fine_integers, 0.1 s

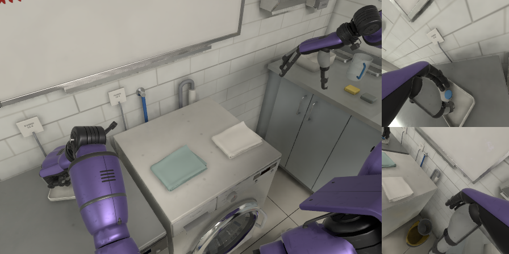R 651 -301 234, 0 0 -100, 94 35 0, 168, tips 26 -18 216, 37 182 218, 7 183 219, -22 184 213, -49 181 180. L 835 774 34, 0 0 -100, -77 -64 0, 55, tips 26 -41 217, 42 -122 219, 11 -122 219, -17 -71 112, -38 -69 104. Camera 60 766 898, 61 -43 -67, -57 -82 1
65061,-30102,23389,17953,25755,39,16800,2623,-1844,21621,3684,18242,21829,698,18317,21927,-2189,18387,21279,-4906,18079,18000,83520,77395,3410,28450,-13324,-45,5456,2584,-4142,21705,4197,-12209,21910,1060,-12228,21869,-1705,-7080,11178,-3761,-6869,10351

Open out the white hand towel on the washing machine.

65054,-30124,23395,17953,25755,41,16800,2614,-1840,21622,3689,18233,21832,692,18310,21930,-2195,18378,21282,-4909,18071,18004,83591,77430,4621,28456,-13320,-44,5630,2596,-4025,21705,4196,-12282,21909,1057,-12301,21867,-1706,-7081,11489,-3724,-6871,10399
